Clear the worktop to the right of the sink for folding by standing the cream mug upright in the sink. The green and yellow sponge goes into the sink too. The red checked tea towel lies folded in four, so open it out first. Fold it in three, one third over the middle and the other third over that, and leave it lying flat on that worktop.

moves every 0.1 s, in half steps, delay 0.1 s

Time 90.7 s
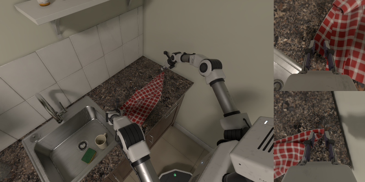C550 R550712489473586544585500553030e594635397 L459730390512574566598501481025e487641301

L511506495499500498490
L509506495499500498491
L505504495499500498493
L502498493
L500490494
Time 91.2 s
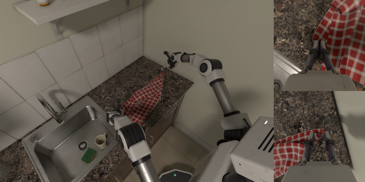C550 R550712489473586544585500553030e594635397 L460730390512574566598501481005e488641301

L500482492498500501495
R500496492500500500494 L497478488
R489498482 L488480480500500500500
R474500474500500500489 L478484473
R464500468 L470488467
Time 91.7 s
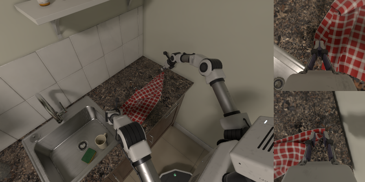C550 R548712487473586544585500553020e594634397 L458727387512574566598500481000e488638300

R462500467500500500494 L467490463
R468502467 L468490465
R474502472 L475492470
R482500478 L482492478
R490498486 L490496486
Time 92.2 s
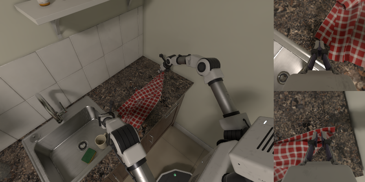C550 R540713481473586544585500553012e589631394 L450725380513574566598500481000e482634296

hold
L500498494
hold
L501498496
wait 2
L514498513498510501516
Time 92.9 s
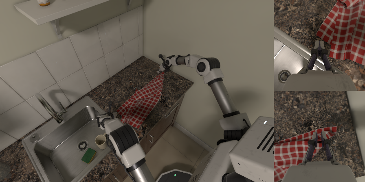C550 R539713480472586544585500553012e589630394 L449724379513574566598500481000e481633295

L525498530494518502532
L530498540492522502500
L529498538494522502521
L524504529494520502500
L518510520497514503500
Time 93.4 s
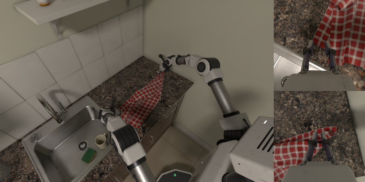C550 R539713480473586544585500553012e589630394 L454724387520578560595500467041e482640298

L511520511498508501500
L507526502
L503526497
R499498496 L501518496
L501510496
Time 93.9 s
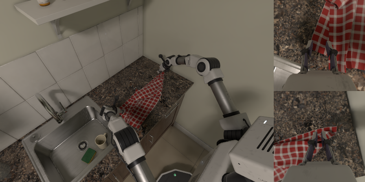C550 R539713480472586544585500553012e589630394 L457730390524579556592500461042e482649300

hold
hold
hold
L502506493500500500493
L504506493500500500490
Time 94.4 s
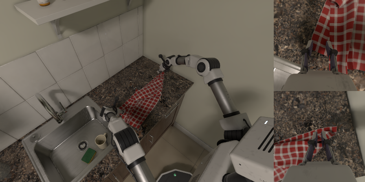C550 R539713480472586544585500553012e588631394 L457730390524579556592500461042e481650301

L508506492499500498490
L509506493499500498490
L510506493500500500490
L510506493498500501490
L512506492498500499490
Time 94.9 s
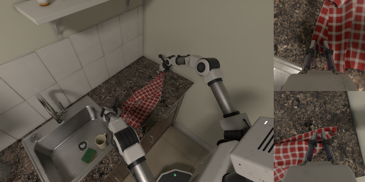C550 R539713480472586544585500553012e588631394 L458730390524579557592500461022e482648300

L512506492499500498492
L512508492500500500494
L512508490
L510508493498502501495
hold
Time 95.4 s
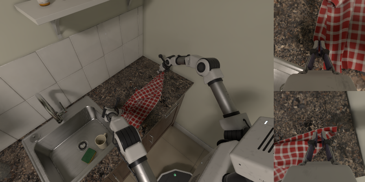C550 R539713480472586544585500553012e588631394 L460730389524579557592500461004e484646301

L505506495499500498500
hold
hold
hold
L503502495
L503496495
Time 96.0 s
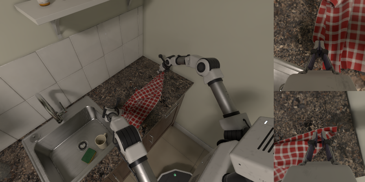C550 R539713480472586544585500553012e588631394 L460730389524579557592500461000e484646301

L500488494
L498480494501500502500
L498474492
L498472492
R503496495 L500482494
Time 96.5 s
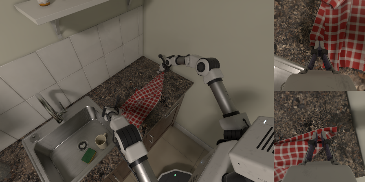C550 R539713480473586543585500553012e588630394 L460727388524579557592501461000e484643300

hold
L501498496
hold
hold
L492494500494516502540
L483490505487532504540
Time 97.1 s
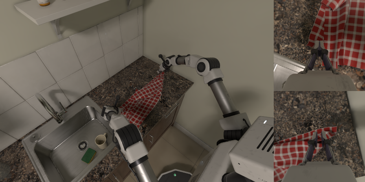C550 R539713480473586543585500553012e589630394 L460725388524579557592500461000e485641300

L474492505485534506540
L480504501489524505531
L489516497495514504500
L498526494498506501500
L504530493
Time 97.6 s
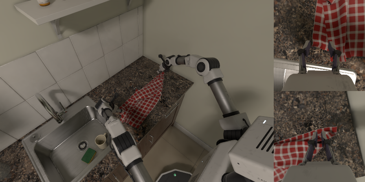C550 R539713480473586543585500553012e589630394 L455725390532585542581499442057e478663300

L506528490
L506518490e501544498
L506508490e501534498
hold
hold
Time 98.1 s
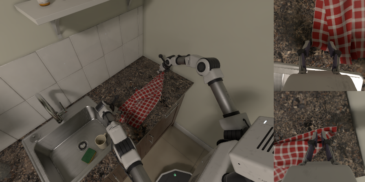C550 R539713480472586544585500553012e589630394 L455731390532585542581498441057e478676300

L506502490500500500495
Le500482500
L508502490500500500490
L509502487
L511504487501500502490
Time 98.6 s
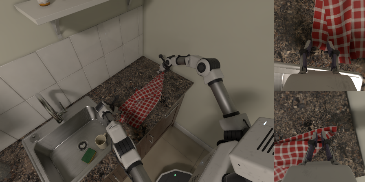C550 R539713480473586544585500553012e589631394 L455731390532585542581498441047e478673300

L511502487501500502490
L511504487501500502490
L511502487500500500490
L511504487
L508504490
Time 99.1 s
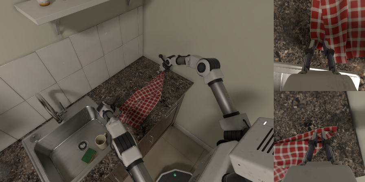C550 R539713480472586544585500553012e589631394 L457730388532585542581499441026e479661300

L506502490500500500497
hold
hold
hold
hold
L508504492500500500490
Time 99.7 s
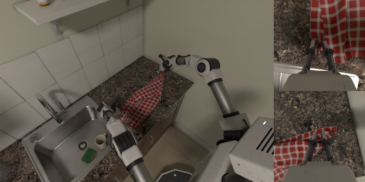C550 R539713480472586544585500553012e589631394 L457730388532585543581499441023e479658300

L511504489500500500490
L515504486499500502492
L515504486498500501493
L511502489500502500493
hold
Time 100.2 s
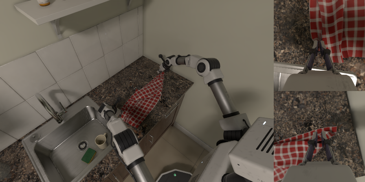C550 R539713480472586544585500553012e589631394 L459731386532585542581499442004e481654301

L505500495500500500495
hold
hold
hold
L500490494
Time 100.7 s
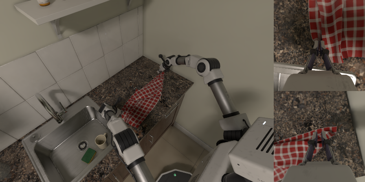C550 R539713480472586544585500553012e589631394 L460731386532585542581499441003e481653301

L496480495
L487474491
L480476487502498499500
L467480480505496496500
L458486476507494496500
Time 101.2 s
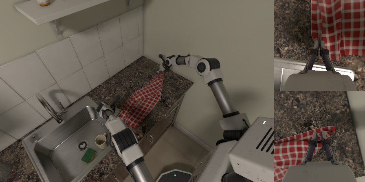C550 R539713480472586543585500553012e589631394 L456726385532584543581499442003e480651300

L454488475507494496500
L458490476508494498500
L472492483
L487494489
L496496493
